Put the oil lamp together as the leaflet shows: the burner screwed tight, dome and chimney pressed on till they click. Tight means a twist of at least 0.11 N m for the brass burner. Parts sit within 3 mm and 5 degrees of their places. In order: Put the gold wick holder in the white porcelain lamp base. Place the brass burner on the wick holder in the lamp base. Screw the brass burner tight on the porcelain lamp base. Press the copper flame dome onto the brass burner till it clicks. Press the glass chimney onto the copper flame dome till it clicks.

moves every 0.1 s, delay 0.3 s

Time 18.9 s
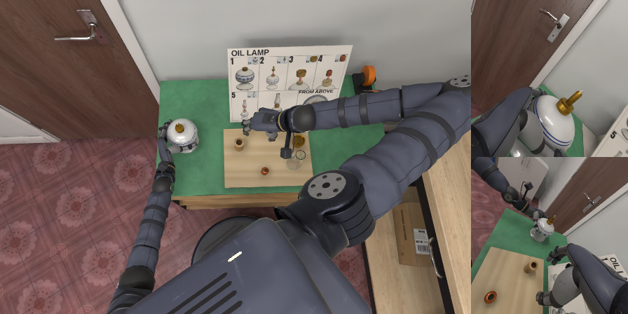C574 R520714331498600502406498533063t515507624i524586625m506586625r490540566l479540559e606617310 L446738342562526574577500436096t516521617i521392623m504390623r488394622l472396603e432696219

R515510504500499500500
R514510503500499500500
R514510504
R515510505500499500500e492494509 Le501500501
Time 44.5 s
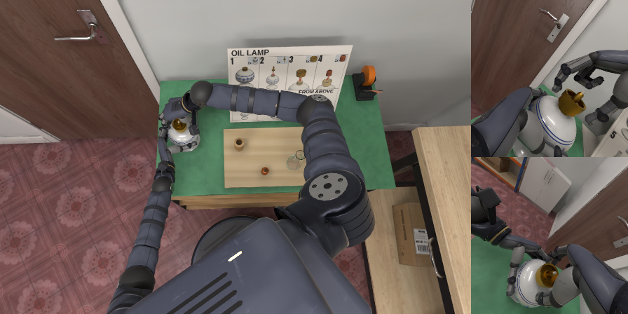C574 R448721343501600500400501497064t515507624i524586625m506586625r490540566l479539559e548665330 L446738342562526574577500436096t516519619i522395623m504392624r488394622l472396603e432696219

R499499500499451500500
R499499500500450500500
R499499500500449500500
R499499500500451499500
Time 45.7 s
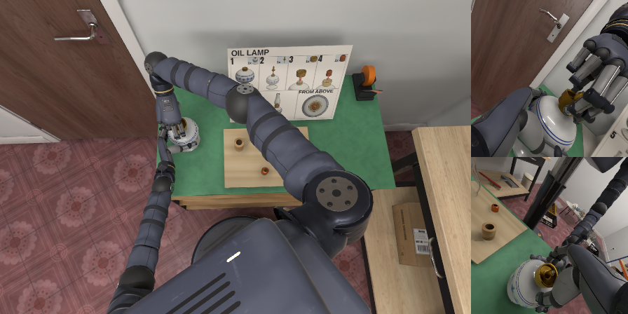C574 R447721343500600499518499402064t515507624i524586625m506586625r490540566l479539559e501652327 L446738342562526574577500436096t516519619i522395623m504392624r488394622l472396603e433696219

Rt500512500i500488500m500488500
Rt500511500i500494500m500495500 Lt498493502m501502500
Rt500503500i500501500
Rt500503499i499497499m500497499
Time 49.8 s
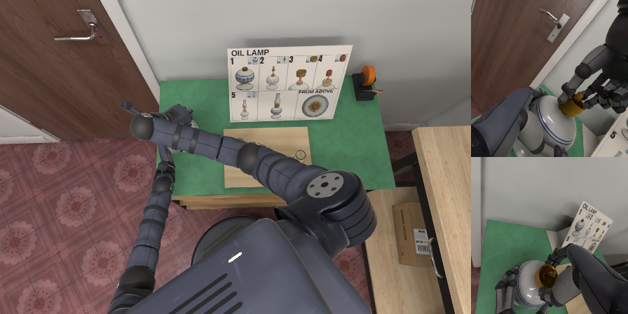C574 R447721343500600501561499580045t514515624i524576625m506575625r490543556l478541551e509685302 L446738342562526574577500436096t516517619i522394624m504393624r488394622l472396603e433696219

R501500500500463500500t501493500m500509500r500499504
R501500500500454500500i500506500r500496505l501497504
R500501499499450500500r500498505l501499505
R500501499499450500500r500500504e547490524
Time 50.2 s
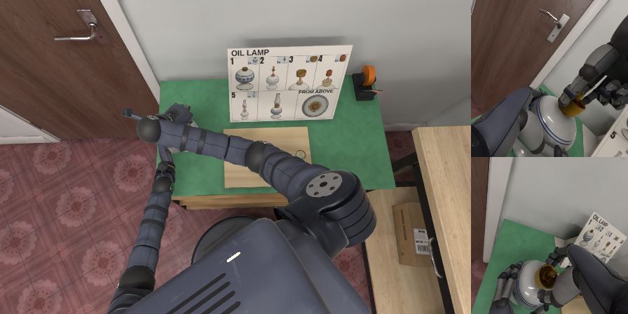C574 R447720343500600501528499596061t514508624i524584625m506585626r490543559l478540553e519687305 L446738342562526574577500436096t516517619i522394624m504393624r488394622l472396603e433696219

R500500500499450500500r500501503
R501500500499449500500r500500502l500500502
R500500500499449501500
R500500501499450501500r500499501
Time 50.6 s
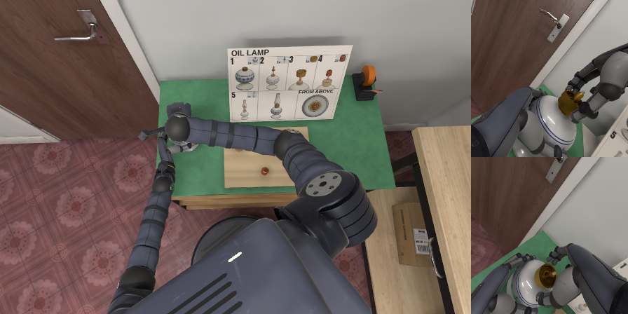C574 R447721343501600500453500588064t514507624i524586625m506587625r490541564l479539558e539683314 L446738342562526574577500436096t516517619i522394624m504393624r488394622l472396603e433696219

R500501501499453501500r500500501
R500500501499457501500
R499500501499458501500e495472521
R499499501499458500500e487468523
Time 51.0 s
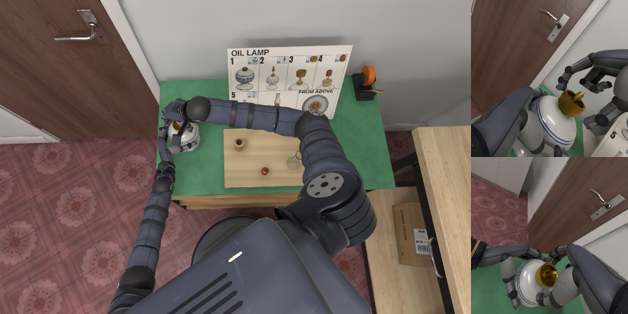C574 R448721343501600501405501532064t514507624i524586625m506587625r490540565l479539559e549672324 L446738342562526574577500436096t516517619i522394624m504393624r488394622l472396603e433696219

R500499503499458500500
R500500503499456500500
R499500501499453500500
R499499501499451500500
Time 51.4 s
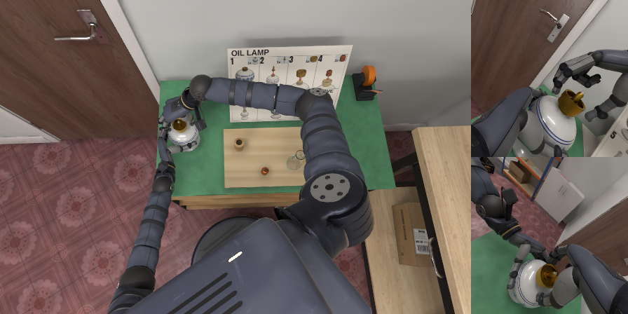C574 R448721343501600501405501469064t514507624i524586625m506587625r490540566l479539560e545661332 L446738342562526574577500436096t516517619i522394624m504393624r488394622l472396603e433696219

R498499500499450500500e445487499
R498499500499449499500
R499499501500450499500
R500499500500458499500
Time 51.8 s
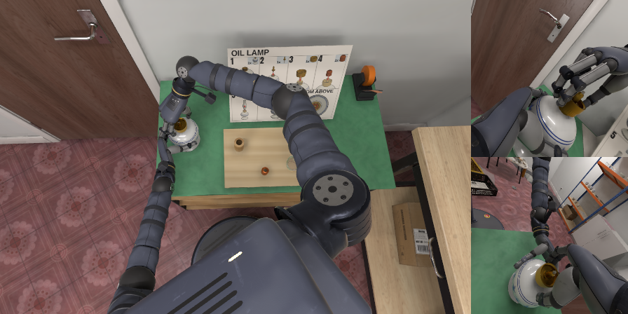C574 R448721343500600500443500418064t514507624i524586625m506587625r490540566l479539560e531660333 L446738342562526574577500436096t516517619i522394624m504393624r488394622l472396603e433696219

R500499500500468499500
R500499500500482499500
hold
hold
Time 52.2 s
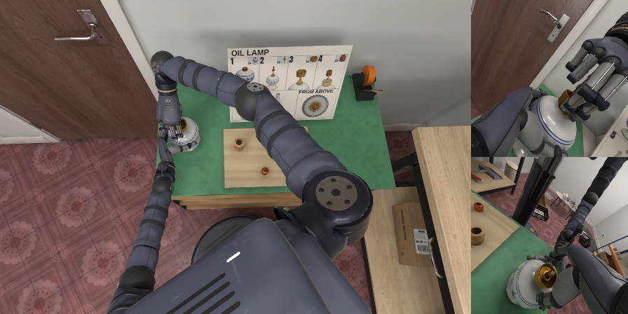C574 R447721343500600499507499400064t514507624i524586625m506587625r490540566l479539560e507654329 L446738342562526574577500436096t516517619i522394624m504393624r488394622l472396603e433696219

hold
Rt501505500i500495500m500496500
Rt501513500i500487500m500488500
Rt500513500i500487500m500488500
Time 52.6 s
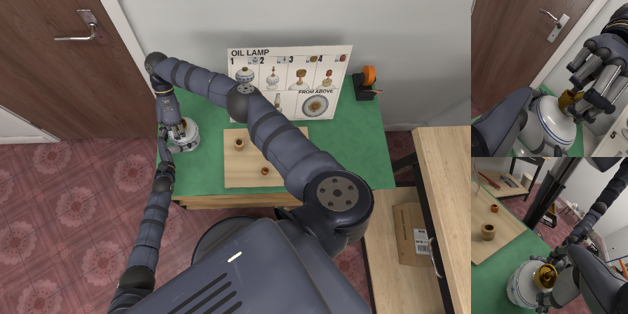C574 R447721343500600499517499401064t514507624i524586625m506587625r490540566l479539560e502652327 L446738342562526574577500436096t516517619i522394624m504393624r488394622l472396603e433696219

Rt500501500i500499500m500499499
Rt500504500i500501500m500500499r500500499l500500499
R500500500500499500500t501512498i499497499m500497498r500500497l500500497
Rt501521496i499490498m500491498l501500497
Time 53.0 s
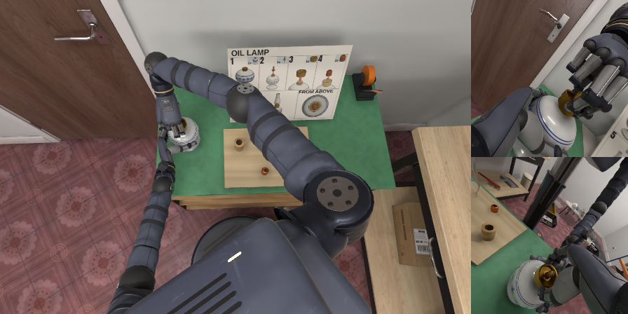C574 R447721343501600500517500401045t515516624i524576625m506576625r490540566l479539560e502652327 L446738342562526574577500436096t516517619i522394624m504393624r488394622l472396603e433696219

R500500500500500500500i499491499r500500497
R500500499500502500500t501520496i499490499m500492499r500500497l501501498
R500500500500513500500m500492499l501500498
R499501500500526500500t501520496r500500497l500500498
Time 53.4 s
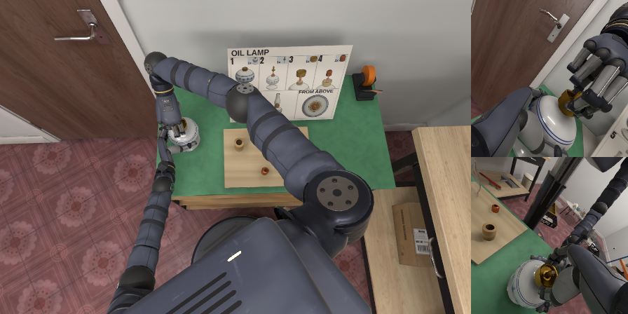C574 R447721343501600500518500402042t515518624i523575625m506575624r490540563l479539557e502652327 L446738342562526574577500436096t516517619i522394624m504393624r488394622l472396603e433696219

R499501500500538500500r500500497l500500498e545510514
R499501501501547501500l500500498
R500501501500550501500r499501497l500501498
R500501501500550501500
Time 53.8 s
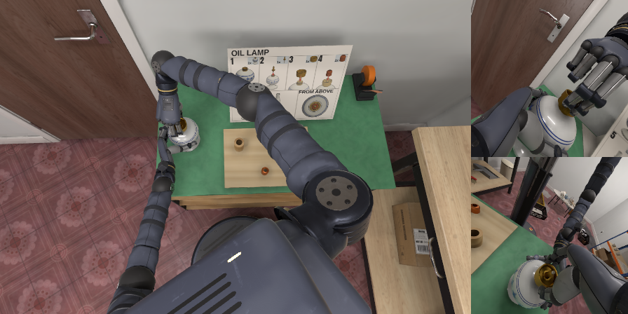C574 R447721343501600500481500402042t515518624i523575625m506575625r491540560l479539554e513655331 L446738342562526574577500436096t516517619i522394624m504393624r488394622l472396603e433696219

R499501500500549500500
R499501500500547501500r500501499l500501499
R499501500501544501500
R499501500500542500500e525509493
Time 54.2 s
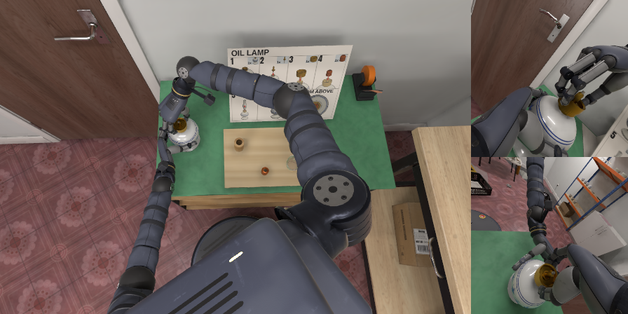C574 R447721343501600500419501442042t515518624i523574625m506575625r490541557l479540552e537660333 L446738342562526574577500436096t516517619i522394624m504393624r488394622l472396603e433696219

R499501501500541500500r500502499l500501499e517516488
R500501501500541500500
R500501501500541500500
R500501501500544500500
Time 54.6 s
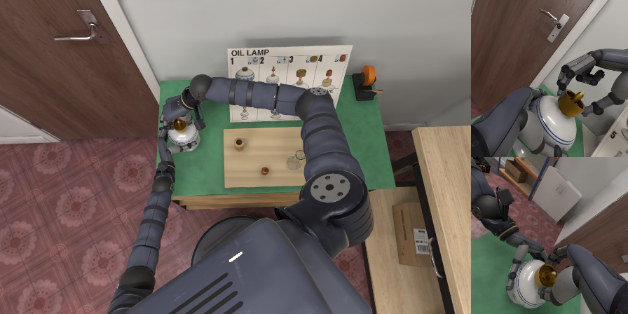C574 R447721343500600500400500495042t515518624i523574625m506575625r490542556l478541551e547663331 L446738342562526574577500436096t516517619i522394624m504393624r488394622l472396603e433696219

R500501501501548500500
R500502501501551499500
R500502501500552499500
R500502501500552499500
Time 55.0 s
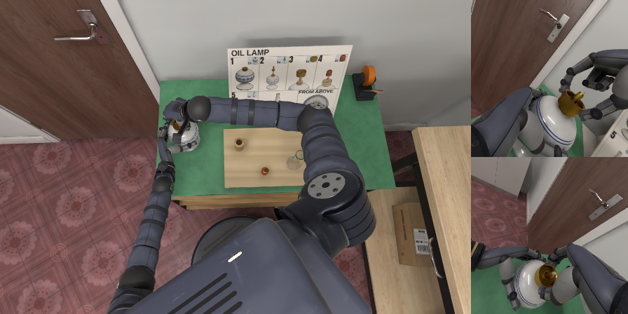C574 R447721343499600500423499564042t515518624i523574625m506575625r490543556l478542551e547674323 L446738342562526574577500436096t516517619i522394624m504393624r488394622l472396603e433696219

R500501501500551499500
R501501501500551499500e451508479
R501501501500551498500
R501501501500544498500
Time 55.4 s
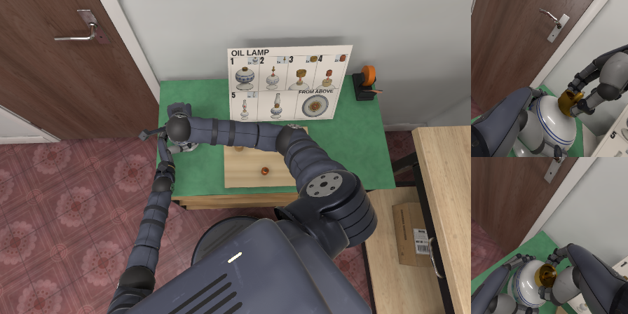C574 R447721343499600501491499600042t515518624i523574625m506575625r490543556l478542551e530684312 L446738342562526574577500436096t516517619i522394624m504393624r488394622l472396603e433696219

R500501500500535499500
R500501500500521499500
R501501500
hold
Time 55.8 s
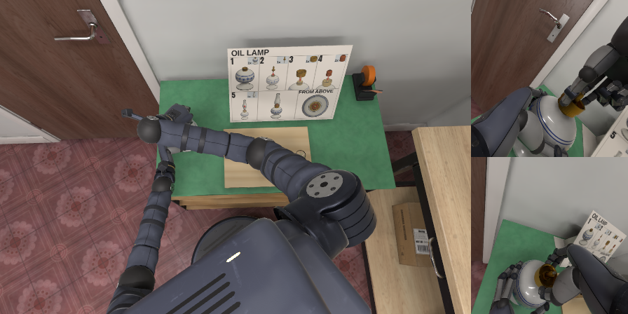C574 R447721343500600501555499584042t515518624i523574625m506575625r490543556l478542551e512684304 L446738342562526574577500436096t516517619i522394624m504393624r488394622l472396603e433695219

R501501500499500500500t503520496
hold
Rt502517497i499492499
R500501500500501500500t500507499i500497499m500497499
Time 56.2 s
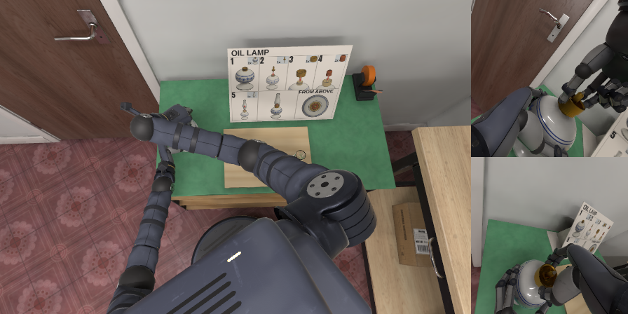C574 R447721343500600501560499580042t515518624i523574625m506575625r490543556l478542551e510684303 L446738342562526574577500436096t516517619i522394624m504393624r488394622l472396603e433695219

R500502500500502500500t499500500i500501500m500501500e497503494
R500502500500500500500t499498500i500502500m500502500
R500502500500496500500t500497500i500503500m500503500
R500501500500487500500t500496500i500504500m500504500
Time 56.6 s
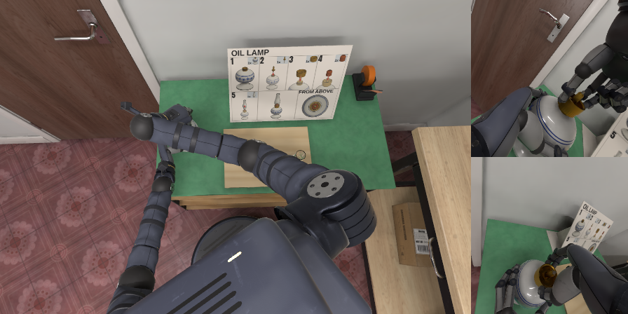C574 R447721343500600501561499579043t515517624i524575625m506575625r490543556l478542551e509684302 L446738342562526574577500436096t516517619i522394624m504393624r488394622l472396603e433695219

R500500500500476500500t500491500i500509500m500509500r500498504l500498503
R500500500500464500500t500493500r500499503l500499503
R500500500500455500500r500498507l501498506
R500500501500450500500i500502500r500500504l501499503e548495523
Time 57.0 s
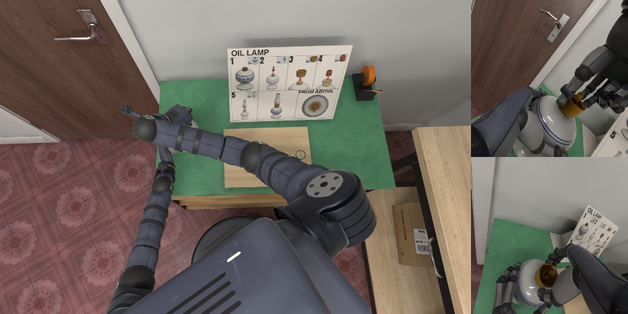C574 R447721343500600501544499590054t515512624i524581625m506581625r490543556l478542551e514686304 L446738342562526574577500436096t516517619i522394624m504393624r488394622l472396603e433696219

R500500500499449500500r500500504
R500500500499449500500r500500502l500500502
R500500500499450501500r500500502e540479525
R500499501499450501500
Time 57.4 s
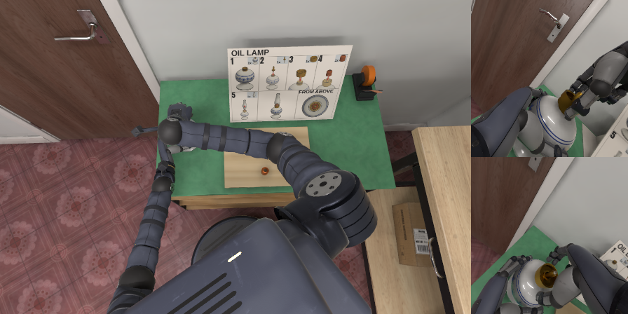C574 R448721343501600501473499596064t515507624i524586625m506586625r490542562l479540556e534684312 L446738342562526574577500436096t516517619i522394624m504393624r488394622l472396603e433696219

R500499500499450501500r500499502l500500502
R500499501499452501500
R500499502499456501500
R499499502499458501500l501499501e496475519
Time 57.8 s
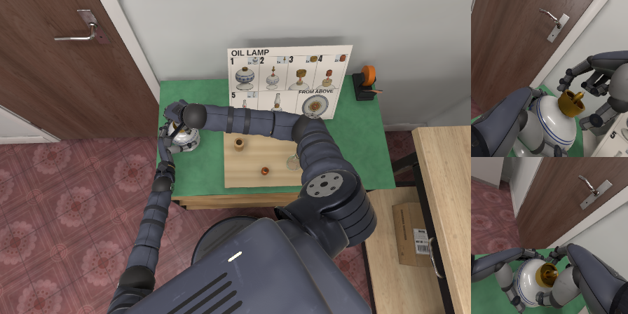C574 R448722343501600501413501550064t515507624i524586625m506586625r490541565l478540558e548674323 L446738342562526574577500436096t516517619i522394624m504393624r488394622l472396603e433696219

R499499502499459501500e488474519
R499499502499460500500e480477515
R499499502499458500500
R498499501499455500500
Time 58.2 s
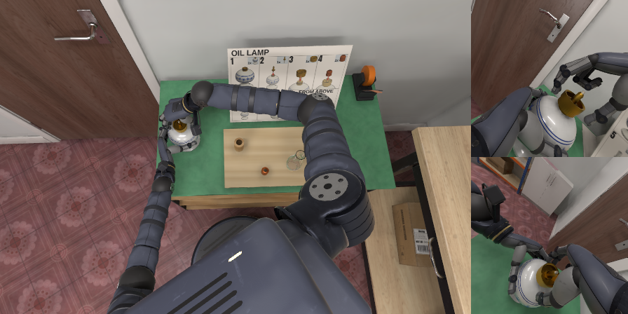C574 R448722343500600501401501486064t515507624i524586625m506586625r490540566l479539560e547663331 L446738342562526574577500436096t516517619i522394624m504393624r488394622l472396603e433696219

R499499501499453500500
R499499500499451500500
R499500500500449500500
R499500500500449500500
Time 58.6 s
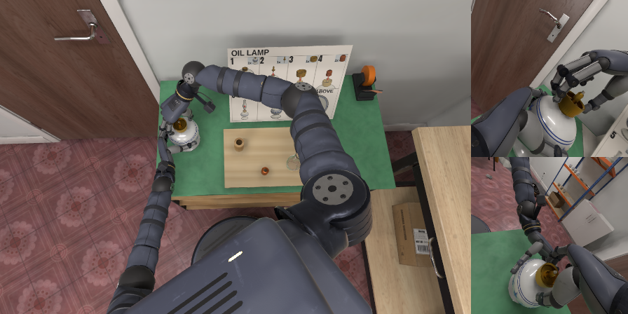C574 R448722343501600500425501434064t515507624i524586625m506586625r490540566l479539560e537660333 L446738342562526574577500436096t516517619i522394624m504393624r488394622l472396603e433695219

R499499500500456499500
R499499500501464499500
R500499501501477499500
hold
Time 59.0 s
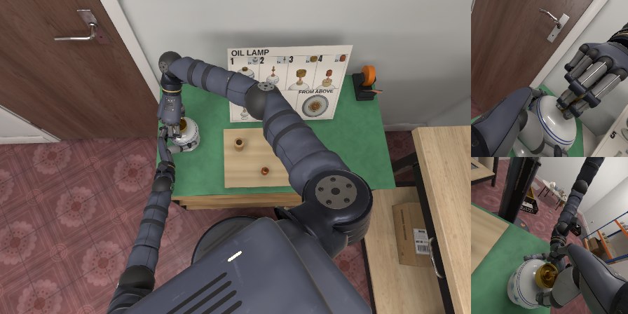C574 R447722343499600499498499400064t515507624i524586625m506586625r490540566l479539560e508654329 L446738342562526574577500436096t516517619i522394624m504393624r488394622l472396603e433695219

hold
hold
R500500500
Rt500507500i500494500m500494500
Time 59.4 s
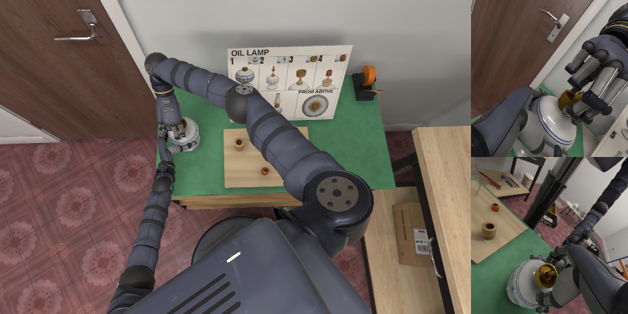C574 R447721343500600500518500402064t515507624i524586625m506586625r490540566l479539560e501652327 L446738342562526574577500436096t516517619i522394624m504393624r488394622l472396603e433695219

Rt500513500i500488500m500488500
Ri500488500m500488500
Rt500502500i500499500m500499500
Rt500506500i499500500m500500499r500500499l500501499
Rt501514498i499496499m500497499r500500497l500500497
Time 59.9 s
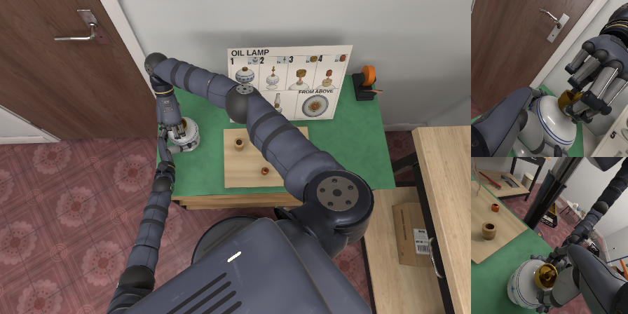C574 R447721343500600500518500402048t515515624i524578625m506578625r490540566l479539560e501652327 L446738342562526574577500436096t516517619i522394624m504393624r488394622l472396603e433695219

Rt501520496i499492498m500492498l501500497
Ri500493499r500500497l501500497
R500500499500503500500t502520496i500490499m500490498r500500497l501501497
R499500499500515500500e516502509
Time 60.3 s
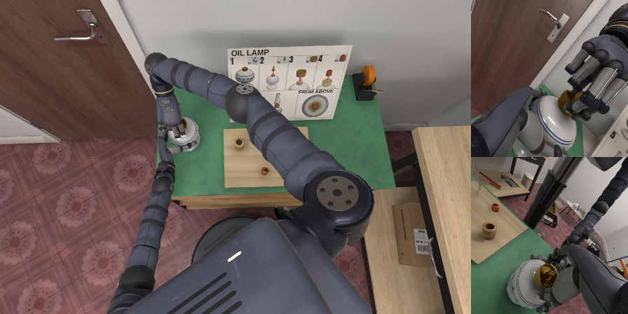C574 R447721343500600500517500402043t515518624i523576625m506576624r490540564l479539558e501652327 L446738342562526574577500436096t516517619i522394624m504393624r488394622l472396603e433695219

R499501499500528500500r500500497l500500498
R500501500500540500500r500500497l500500498
R500501500500548501500
R500501500500551501500e560513509
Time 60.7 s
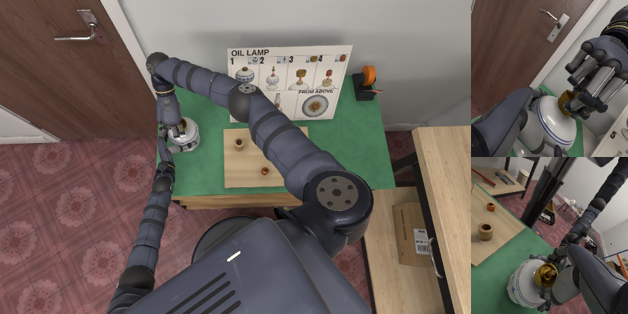C574 R447721343501600500507500400042t516518624i524575625m507575624r491540561l479540555e504653328 L446738342562526574577500436096t516517619i522394624m504393624r488394622l472396603e433696219

R500501500500550501500r499501498l500501498
R500501500500549501500
R500501499500547501500
R500501499500543501500
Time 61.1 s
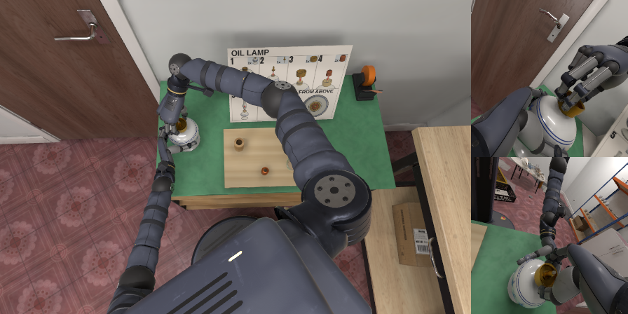C574 R447721343501600500443501418042t516518624i524574625m507575624r491540558l479540553e527658333 L446738342562526574577500436096t516517619i522394624m504393624r488394622l472396603e433696219

R500500499500539501500t501521495r500502499l500501499
R500500500500538500500
R500501499500537500500
R500501499501537500500
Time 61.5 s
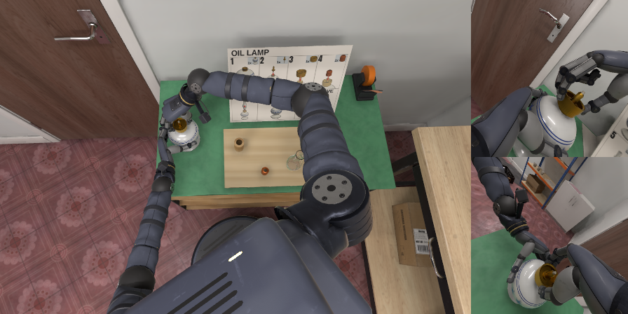C574 R447721343500600500402500482041t515518624i524574625m506575625r490541557l479541551e547660333 L446738342562526574577500436096t516517619i522394624m504393624r488394622l472396603e433696219

R500501500501541500500t504520496
R499501500501547500500
R499501500501551499500
R499501500501552499500
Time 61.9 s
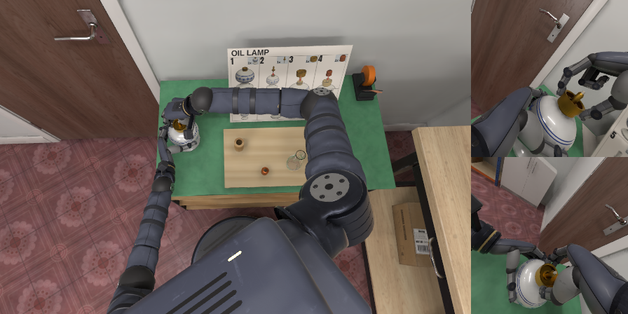C574 R448721343500600500408500538041t513519624i524575625m506576625r490543556l478542551e550666329 L446738342562526574577500436096t516517619i522394624m504393624r488394622l472396603e433696219

R499501500501551500500
R499501500501551500500
R499501500500552499500
R499501500500552499500e449507478
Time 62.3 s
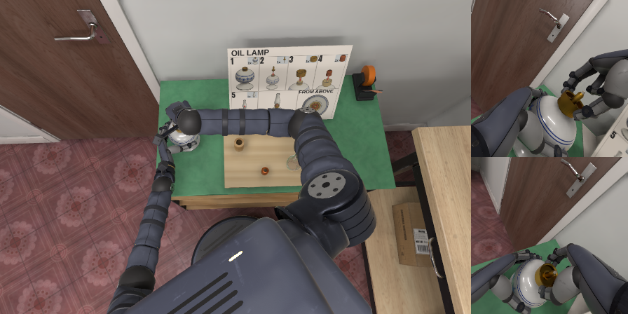C574 R448721343499600500459500591041t515519624i524575625m506576625r490543556l478542551e537678319 L446738342562526574577500436096t516517619i522394624m504393624r488394622l472396603e433696219

R499501500500546498500
R500501500500537498500t506520496i497490498
R501501500500525499500t510519496m499489497
R501501500500511499500
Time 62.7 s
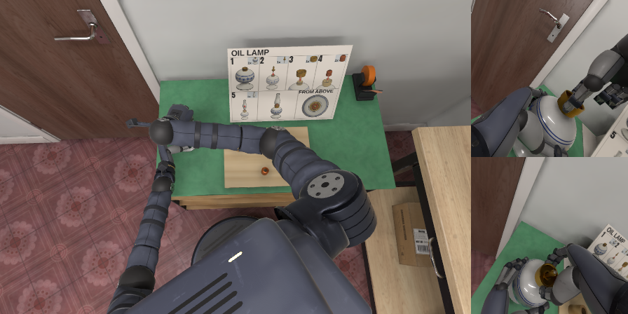C574 R447722343499600501534500594041t512519624i525574625m507576625r490543556l478542551e517682310 L446738342562526574577500436096t516517619i522394624m504393624r488394622l472396603e433696219

Rt512519496
R500500500
Ri498490498m500490497
Rt505509499i499495499m500495499e497502496
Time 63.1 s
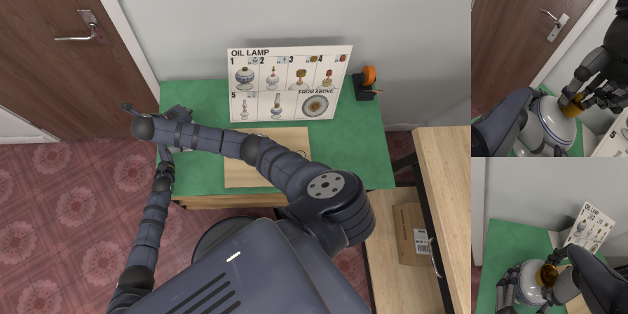C574 R447722343500600501559499581041t510519624i524575625m506576625r490543556l478542551e511682307 L446738342562526574577500436096t516517619i522394624m505393624r488394622l472396603e432695219

R500499500t499500500i501500500m500501500e496506489
R500498500t499498500i500501500m500502500e496506489
Rt500497500i500503500m500503500e497503494
R499490500501498500500t501496500i499504500m500503500e494508482
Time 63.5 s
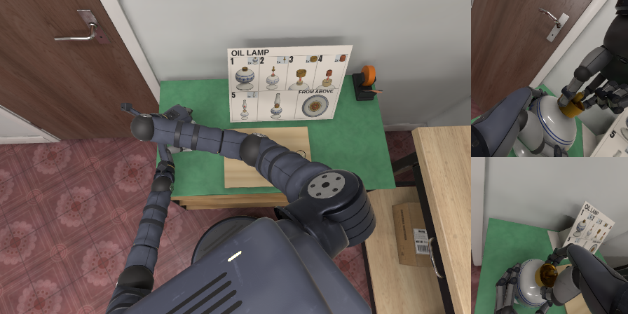C574 R447722343500600500559499581042t511519624i524575625m507576625r490543556l478542551e510683305 L446738342562526574576500435096t516517619i522394624m505393624r488394622l472396603e432695219

R500479500500495500500t502492500i500508500m500507500r500499502l500499502e491512472
R504468496500490500500t503493500i500506500m500505500r500499504l500499503e493513468
R510460493501486500500t503495500r500497505l501498506e496513467
R523472489501483499500t503498500m500501500r500499506l500499504e514517476
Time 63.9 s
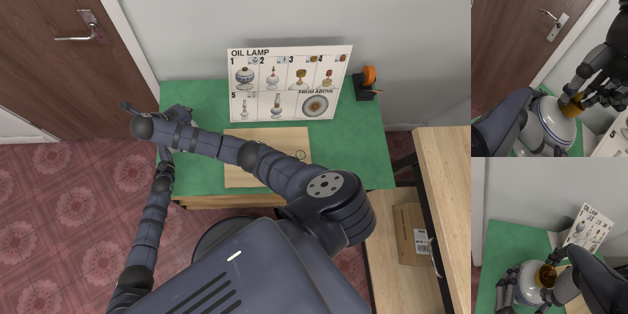C574 R447718343500600501557500582049t511515624i524579626m506579625r490543556l478542551e508686298 L446738342562526574576500435096t516517619i522394624m505393624r488394622l472396603e432695219

R537495485500480499500
R545512484500481499500r500500504l500500502
R547520484500483500500r500500502 Lt499495501i498510502
R546524484500484500500r500500502
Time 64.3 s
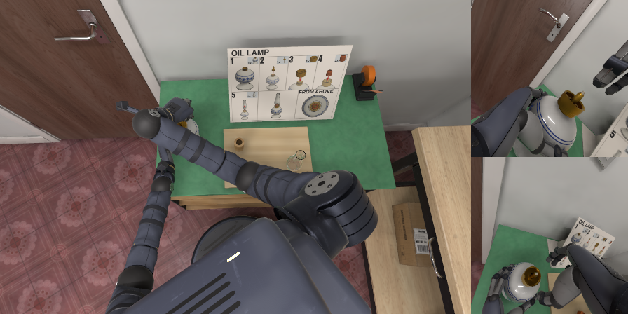C574 R454705339500600501538499593060t514509624i524584626m507584625r490540562l478540556e515694287 L446738342562526574576500436096t516517619i522394624m505393624r488394622l472396603e432695219

R545526482500485500500l500500502
R545525481500486500500r500500501
R546523481500485500500l501500501
R547522481499485500500
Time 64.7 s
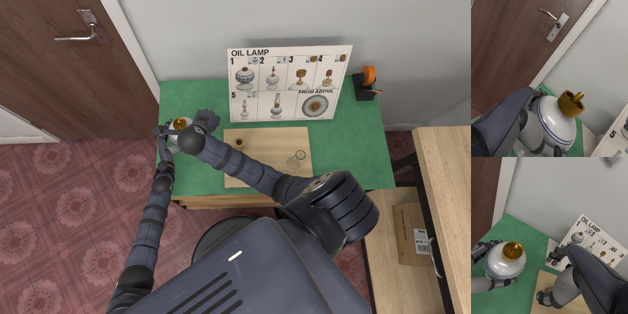C574 R475714332500600501512499599060t515509624i524584626m507584625r490540565l478540558e544700279 L446738343562526574576500436096t516516619i522395624m504393624r488394622l472396603e432695219

R548521481499486499500l501499501
R548521482500486500500
R547521483500485500500
R546522483500484500500
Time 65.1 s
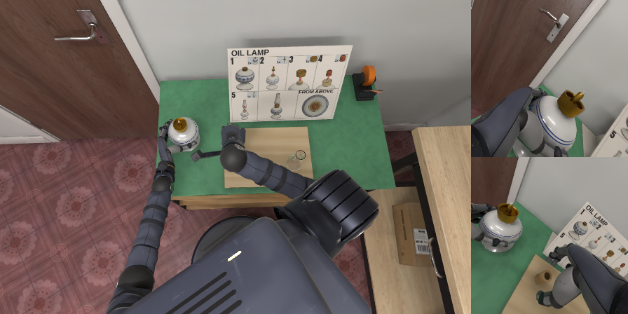C574 R493724324500600501492499600060t515509624i524584626m507584625r490540566l479540559e568696272 L446738343562526574577500436096t516516619i522395624m504393624r488394622l472396603e432695219

R544524483500483500500
R534524485500486500500
R521523490500490500500
R510517495500495500500
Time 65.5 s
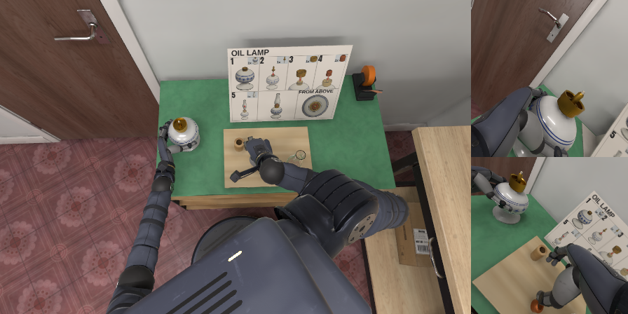C574 R514733316500600501469499595060t515509624i524584626m507584625r490540566l479539560e598678267 L446738343562526574577500436096t516516619i522395624m504393624r488394622l472396603e432695219

R503508498500498500500
R500503500
R500501500
hold
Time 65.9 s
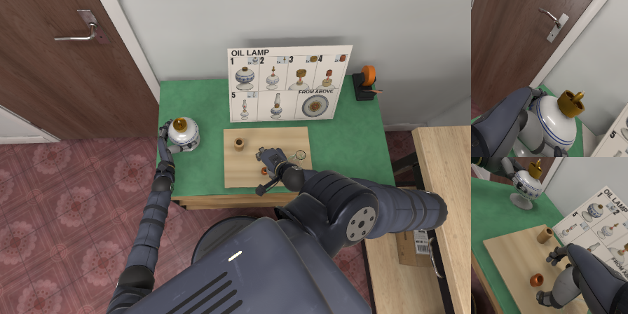C574 R524743311500600501454500589060t515509624i524584626m507584625r490540566l479539560e608666265 L446738343562526574577500436096t516516619i522395624m504393624r488394622l472396603e432695219

hold
R500501500t500502500i500499500m500499500
R500507498t500506500i500495500m500495500e498502501
R500514497
R500515498t500506500i500495500m500495500
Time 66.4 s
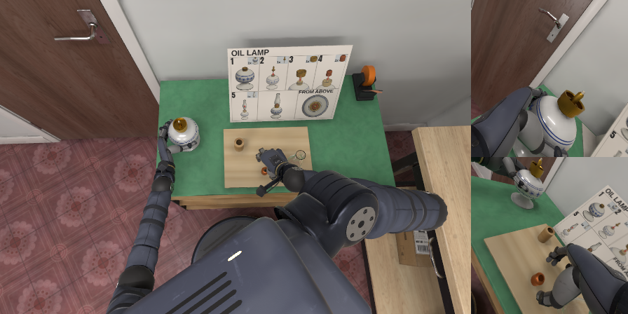C574 R524743311500600501453500588060t515509624i524584626m507584625r490540566l479539560e608666265 L446738343562526574577500436096t516516619i522395624m504393624r488394622l472396603e432696219

R500513498499500500500t500500501i500499500m500499500
R500508499t500505500i499497500m500498500r500500499l500500499
Rt500502500i500497500m500498500r499500500
R500501500t501506499i500496499m500497499r500500499
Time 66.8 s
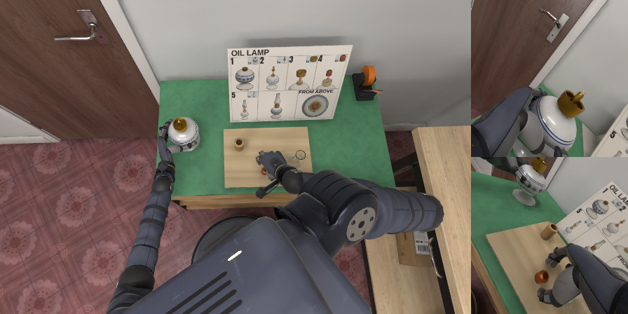C574 R524749310500600500453500588049t515515624i524579626m506579625r490540566l479539560e606669264 L446738343562526574577500436096t516516619i522395624m504393624r488394622l472396603e432695219

Rt500501500i500499500m500499500r500500501
Rt500499500
Rl500500501
Rt500503500i500496500m500497500
